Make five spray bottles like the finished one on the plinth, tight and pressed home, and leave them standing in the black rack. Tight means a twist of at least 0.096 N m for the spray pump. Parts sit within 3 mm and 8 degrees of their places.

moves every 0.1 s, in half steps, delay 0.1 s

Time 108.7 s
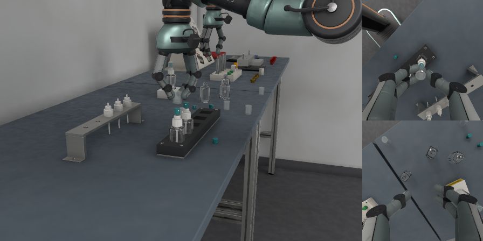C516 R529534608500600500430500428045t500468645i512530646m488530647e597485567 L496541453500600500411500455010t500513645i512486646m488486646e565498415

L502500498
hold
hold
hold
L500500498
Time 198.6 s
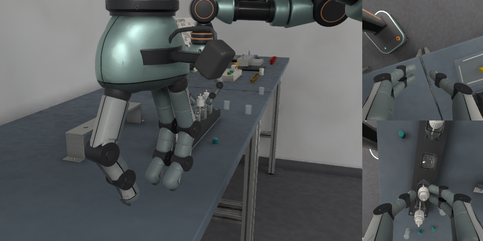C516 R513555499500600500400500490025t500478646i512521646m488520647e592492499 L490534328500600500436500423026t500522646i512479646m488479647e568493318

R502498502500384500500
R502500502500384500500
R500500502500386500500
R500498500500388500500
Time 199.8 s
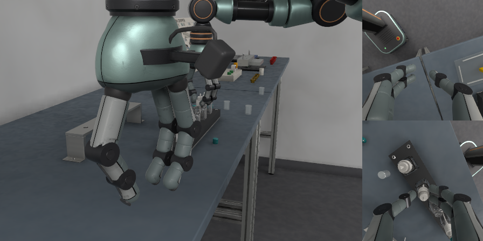C516 R512555499500600500571500429025t500479646i512521646m488520647e592492499 L491534328500600500436500423026t500522646i512479646m488479647e568493318

hold
hold
R502502500500502500500t500506500i500496501m500495500
R502504500500504500500
R502502500500506500500t500506500i500496500m500495500
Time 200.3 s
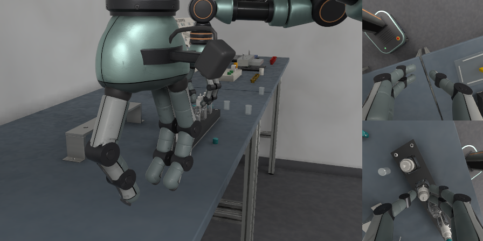C516 R512555499500600500573500431024t500479646i512520646m488520647e592492499 L491534328500600500436500423026t500522646i512479646m488479647e568493318

R502500500500506500500i500494500m500495500
R502498500500506500500t500501500i500494500m500499500
R502498500500512500500t500502499i500499499m500498499
R502500500500540500500t500510496i500495497m500494497
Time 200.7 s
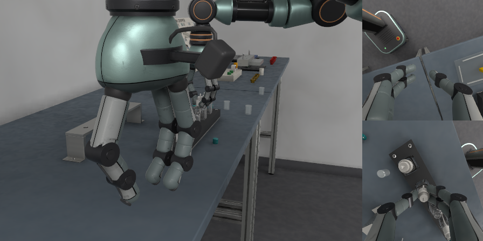C516 R512556499500600500570500428016t500483646i512516647m488516647e592492499 L491534328500600500436500423026t500522646i512479646m488479647e568493318

R504500500500568500500t500516493i500491496m500488496
R504498500500592502500
R504498500500606502500m500489496
R504498500500614500500t500515494i500489496m500488496
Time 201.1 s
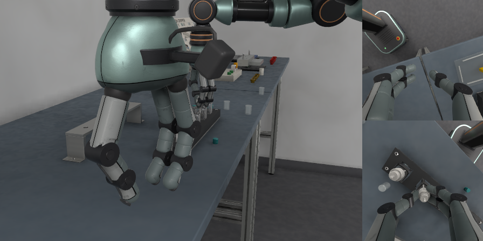C516 R512556499500600500532500405013t500485645i512515646m488516647e592492499 L490534328500600500436500423026t500522646i512479646m488479647e568493318

R504498500500612500500t500517492i500487495m500486494
R504498498500616500500t500518492i500486495m500485494
R504498498500616500500
R504498498500620500500
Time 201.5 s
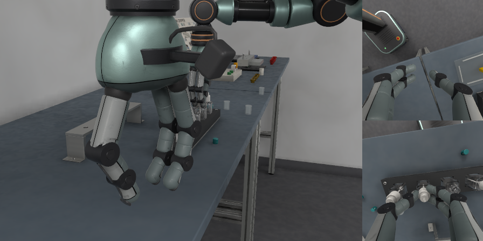C516 R512556499500600500451500413013t500486645i512515646m488515646e592492499 L491534328500600500436500423026t500522646i512479646m488479647e568493318

R502498498500620502500
R502498498500618502500
R502498498500620500500
R502498498500620500500
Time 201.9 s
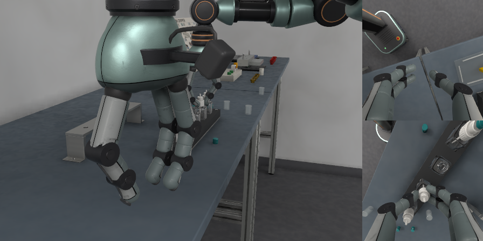C516 R513556499500600500400500492013t500486645i512515646m488515646e593492498 L491534328500600500436500423026t500522646i512479646m488479647e568493318

R500498498500620500500
R500500498500622502500
R500500498500618502500
R502498498500620500500
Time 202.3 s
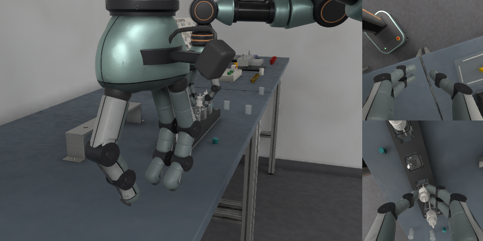C516 R512556499500600500423500564013t500486645i512515646m488515646e592492498 L491534328500600500436500423026t500522646i512479646m488479647e568493318

R500498498500616500500
R500498500500606502500
R500498500500590502500
R502498500500576500500
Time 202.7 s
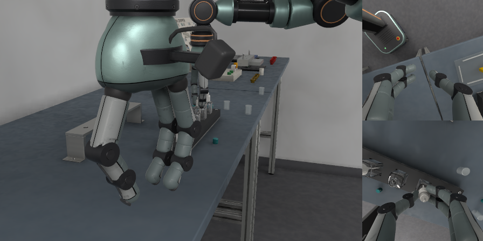C516 R512556498500600500496500600013t500486645i512515646m488515646e592493498 L490534328500600500436500423026t500522646i512479646m488479647e568493318

R502498500500568500500
R502498500500566500500
R502498500500564500500
R502498500500484500500
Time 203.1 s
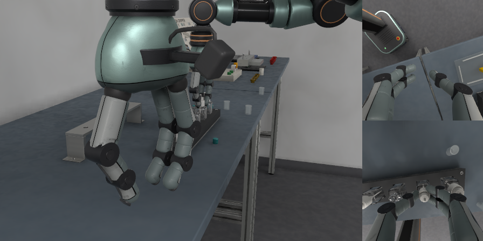C516 R512556498500600500546500589012t500486645i512514646m488515646e592493497 L490534328500600500436500423026t500522646i512479646m488479647e568493318

hold
Ri500490496m500483494
hold
hold
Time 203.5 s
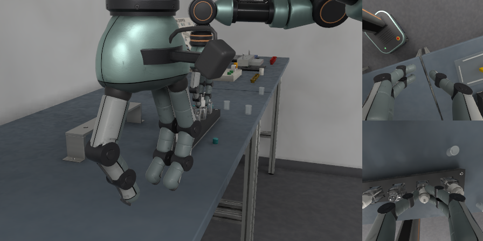C516 R512556498500600500540500592012t500486645i512513646m488516647e592493497 L491534328500600500436500423026t500522646i512479646m488479647e568493318

R502498498500498500500t500512495i500493497m500489496
R502498498500496500500t500503499i500498499m500497499
Rt500499500i500501500m500501500
Rt500498500i500502500m500502500
Rt500497500i500503500m500503500
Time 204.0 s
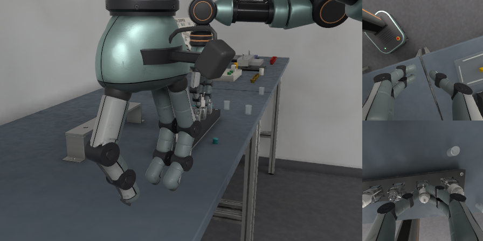C516 R512556498500600500538500592014t500484646i512514646m488517647e592493497 L491534328500600500436500423026t500522646i512479646m488479647e568493318

Rt500495500i500506500m500505500
Rt500493500i500508500m500507499
Ri500506500m500503499
Rt500497500
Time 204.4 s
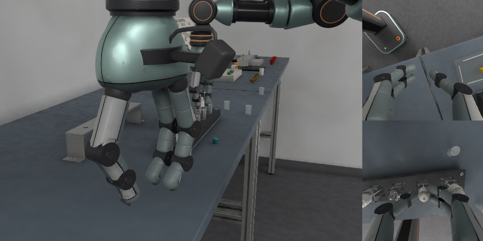C516 R512556498500600500538500592024t500479646i512519646m488522647e592493497 L491534328500600500436500423026t500522646i512479646m488479647e568493318

hold
R502492500
R502482500
R502466500
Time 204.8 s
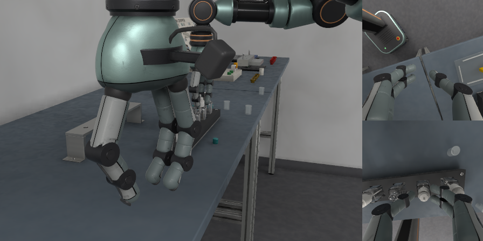C516 R512556498500600500538500592030t500476646i512523646m488523646e592493497 L491534328500600500436500423026t500522646i512479646m488479647e568493318

R500450500500498500500
R477450490500470500500
R446458477500436500500
R425472467500414500500
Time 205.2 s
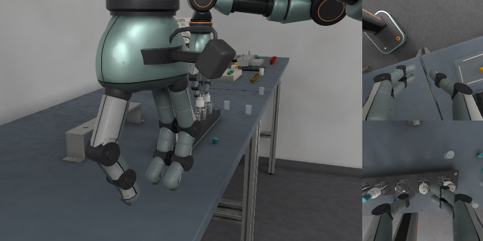C516 R510547498500600500530500595030t500476646i512523646m488523646e590492500 L491534328500600500436500423026t500522646i512479646m488479647e568493318

R417480464500406500500
R415486464500402500500
R411488464502396500500
R413492464502396500500
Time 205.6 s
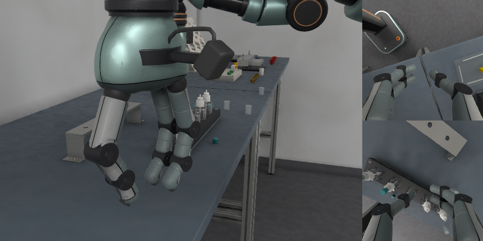C516 R492543490500600500464500593030t500476646i512523646m488523646e572495487 L490534328500600500436500423026t500522646i512479646m488479647e568493318

R413494462500396500500
R413498462500398500500
R411500464500396500500
R417504466500402500500
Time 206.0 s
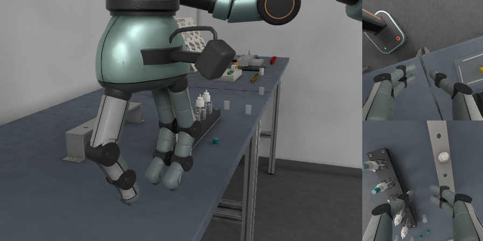C516 R473542482500600500409500543030t500476646i512523646m488523646e552491476 L491534328500600500436500423026t500522646i512479646m488479647e568493318

R424506469500408502500
R442510475500428502500
R465514485500454502500
R485510493500478502500
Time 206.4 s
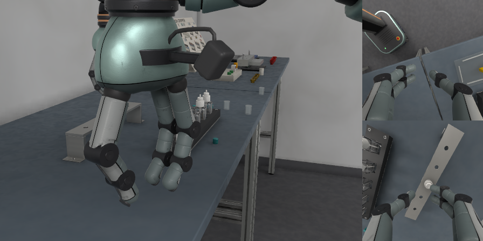C516 R456544475501600500403501476030t500476646i512523646m488523646e535481470 L490534328500600500436500423026t500522646i512479646m488479647e568493318

R496504500500492502500
hold
hold
R504506502
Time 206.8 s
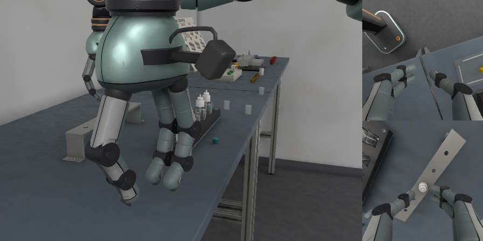C516 R454545475500600500405500469030t500476646i512523646m488523646e534480470 L491534328500600500436500423026t500522646i512479646m488479647e568493318

R504518504
R504534504
R504544504
R502538502
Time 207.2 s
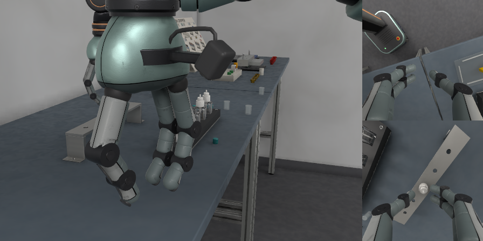C516 R455549475500600500405500470030t500476646i512523646m488523646e534480470 L491534328500600500436500423026t500522646i512479646m488479647e568493318

R502524500
hold
R504502500
hold
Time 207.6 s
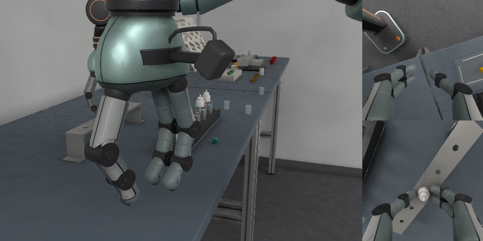C516 R454556475500600500405500470030t500476646i512523646m488523646e532479470 L490534328500600500436500423026t500522646i512479646m488479647e568493318

hold
Rt500505500i500496500m500497500
Rm500496500
Rt500506500i500496500m500496500
Rt500506500i500495500m500496500
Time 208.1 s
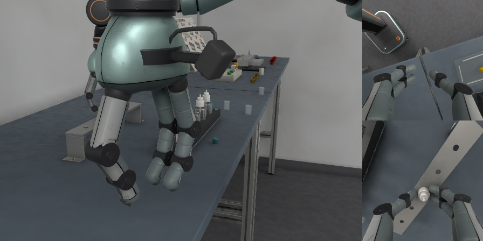C516 R455556475500600500405500470024t500480646i512520646m488521646e532479470 L491534328500600500436500423026t500522646i512479646m488479647e568493318

Rt500505500m500496500
Rt500505500i500495500m500496500
Rt500502499i500499500m500500501
Rt500506498i500496499m500497499
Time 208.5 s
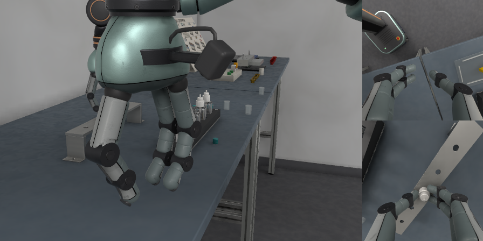C516 R454556475500600500405500470016t500484646i512517647m488518647e532479470 L491534328500600500436500423026t500522646i512479646m488479647e568493318

Rt500511495i500493497m500493497
Rt500513494i500490496m500490496
R502496500i500490496
R502488500t500512495i500489496m500490497
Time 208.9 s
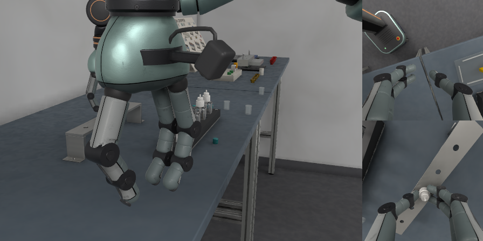C516 R455556475500600500405500470013t500486645i512516646m488517646e532479470 L491534328500600500436500423026t500522646i512479646m488479647e568493318

R502478500
R504460500
R504442500
R508434501500494500500
